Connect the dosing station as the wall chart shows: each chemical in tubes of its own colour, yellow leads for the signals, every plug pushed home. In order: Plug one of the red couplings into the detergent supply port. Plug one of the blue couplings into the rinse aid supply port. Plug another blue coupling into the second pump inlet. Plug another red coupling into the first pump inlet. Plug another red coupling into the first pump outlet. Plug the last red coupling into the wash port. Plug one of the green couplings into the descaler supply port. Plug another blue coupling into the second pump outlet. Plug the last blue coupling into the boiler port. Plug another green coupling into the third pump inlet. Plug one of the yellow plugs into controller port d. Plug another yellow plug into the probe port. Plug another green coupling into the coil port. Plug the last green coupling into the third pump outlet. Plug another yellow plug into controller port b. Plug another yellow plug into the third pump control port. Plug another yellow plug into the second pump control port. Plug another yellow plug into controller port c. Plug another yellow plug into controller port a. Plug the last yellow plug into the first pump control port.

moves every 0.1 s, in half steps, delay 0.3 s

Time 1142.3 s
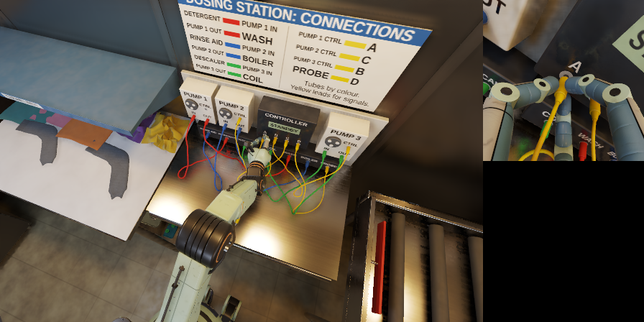C561 R520708388522522595597491479009t500486645i510504644m490506645e478634273

R502500502t499512494i486492491m512492493
Rt499522487i475486480m524485482
R500502502t499528481i469482471m531481473
R500502502t499528481
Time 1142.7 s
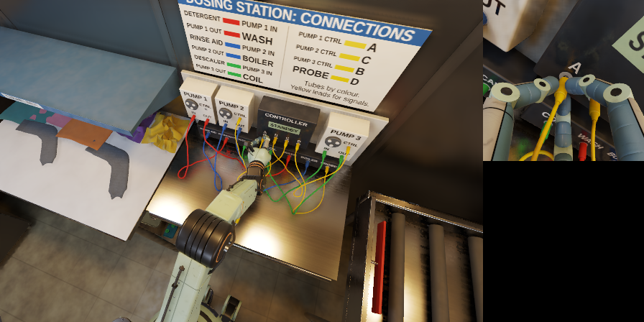C561 R520708389522522595597491479009t500486645i510505644m489505645e478634273

Rt499528481
Rt499527481
R502500502t499527481
R502500504
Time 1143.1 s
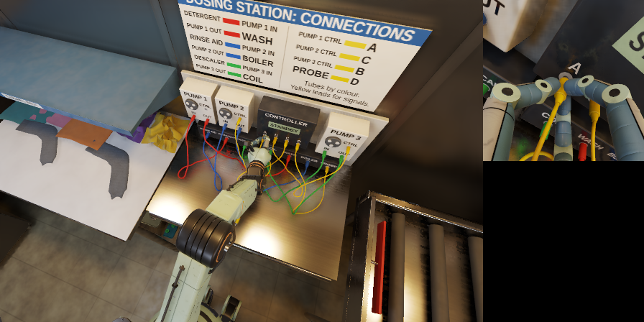C561 R520708389522522595597491479006t500487645i508504643m491505644e478634273

R503502506t499527482
R503502510t499527482m531481473
R505500512t499527482i471482473
R505502514t499527482
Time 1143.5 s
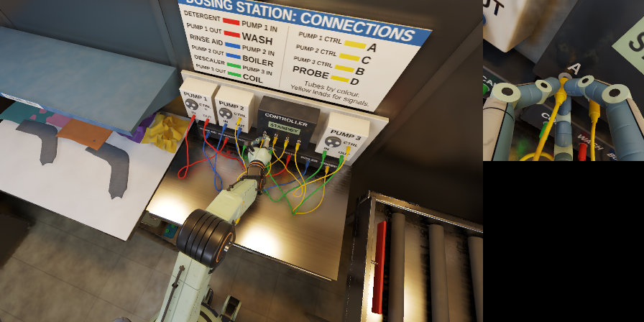C561 R521708389522522595597491479006t500488645i508504643m490505644e478634273

R507502517t499527482
R506502519t499527482
R507502517t499527482
R507500515i470483474m532482471
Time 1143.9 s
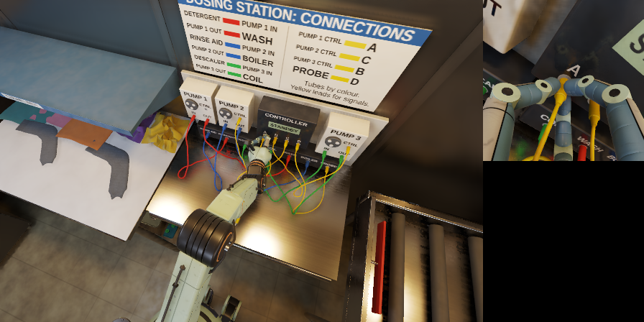C561 R521708390522522595597491479006t500488645i508504643m490505644e478635274

R507500517
hold
hold
R505500510t500522486i476486481m528485478
R503500506t500517491i482490488m522488485
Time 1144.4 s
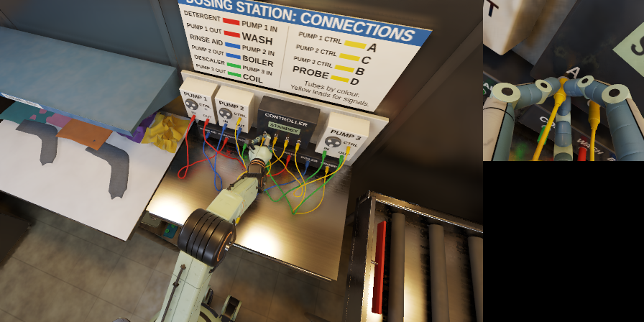C561 R521708391522523595597491479005t500487645i508504643m490505644e478635275

R502500504t500511494i488494493m515492491
R502500500t500508496i492496496m511494494
R500500500t500506497i494497497m508496495
R500502500t500505498i496498498m506497497
Rt500504499i497499499m505497498
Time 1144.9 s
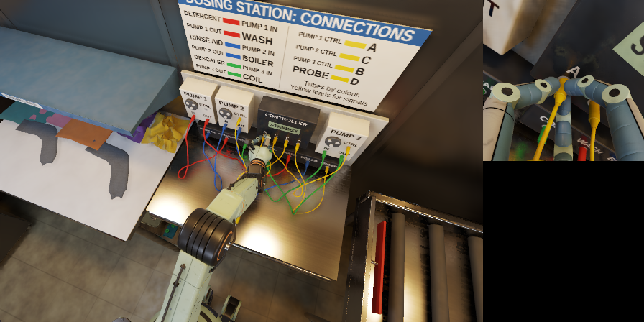C561 R521708391522523595597491479006t500487645i508504643m490505645e478635274

Ri498499499m504498498
Rt500503499
Ri498499500m503498499
R502500500t500502499i499500500m502499499
R502494496t500501500m501499500
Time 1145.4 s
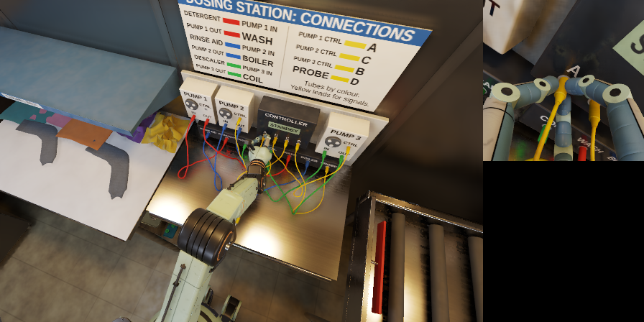C561 R521708390522522595597491479009t500486646i510505644m489506645e478635274

R505486492t500499500i501500500m499500500
R505478484502502500500t500497500i503502500m498502500
R504472478500502498500m498502499
R500480480495502490500t500498499
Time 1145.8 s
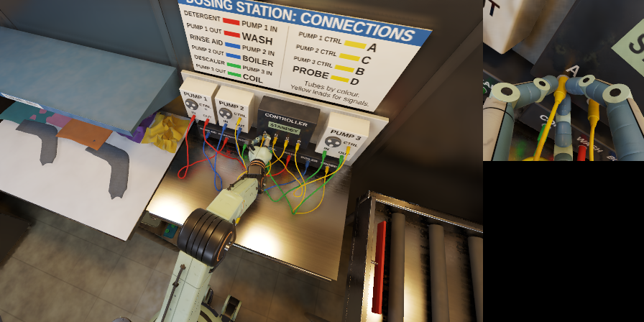C561 R521707390522523595597491479010t500484647i510505645m488506646e478634274

R499488486489500483500t500498500i503502501m497502500
R499492490486498479500i504502501m497502501
R499492492484498477500i504502501
R497490490482496476500i503502501m498501501
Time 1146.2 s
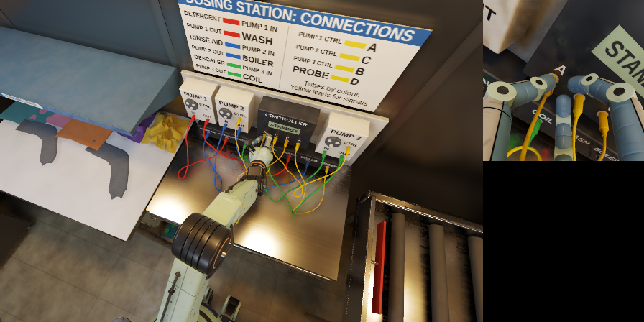C561 R522703386525523594597486478016t500482646i513507645m486508645e477630270

R495490488478496474500
R495490486478496472500i501501501
R495492486478494472500
R495492484476492472500
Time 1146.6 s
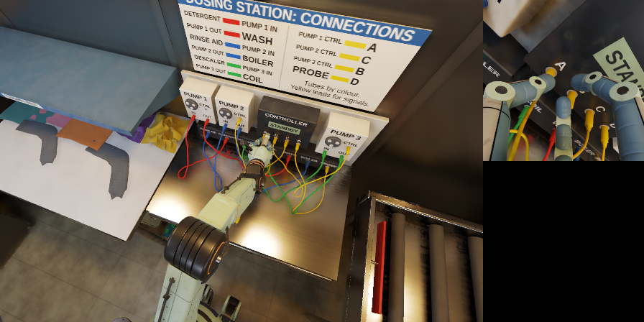C561 R522701384527531591593466484022t500481646i517509646m484510646e474627267

R493492483474490474500
R494492481474490474500
R494494481476490474500
R492494479476488476500
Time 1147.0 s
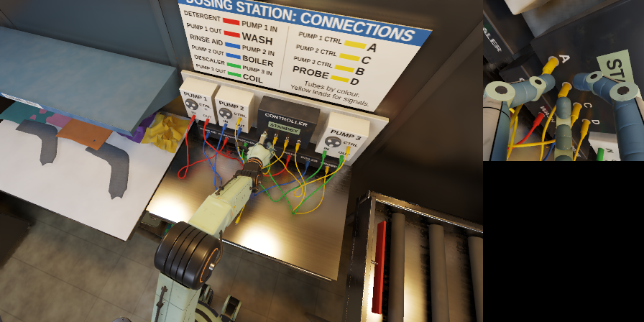C561 R521699380530540587584445496023t500481646i517510647m483510647e471623263

R492494479474486476500
R492494477474486476500
R490496477474486478500
R488496477474486478500
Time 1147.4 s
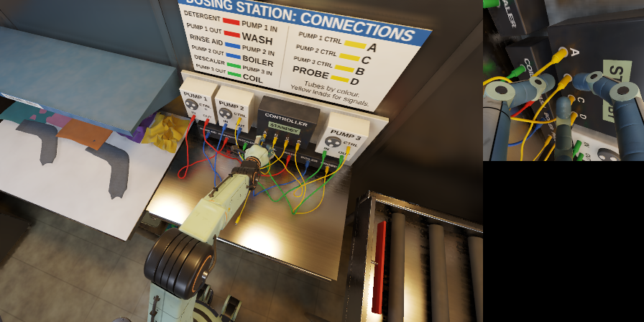C561 R519698375531549581571431515023t500481646i517510647m483510647e469620259

R488498477474484478500
R488500475474482478500
R488502473474482480500
R488502473473482482500
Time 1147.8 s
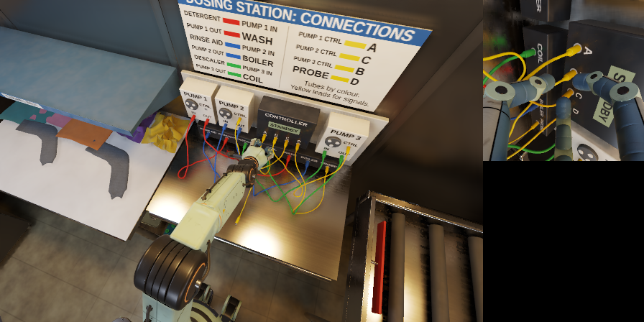C561 R517698370532559574555425537023t500481646i517510647m483510647e466617255

R488502471473482484500
R488504471473480484500
R488504471473478484500
R486506471473478486500
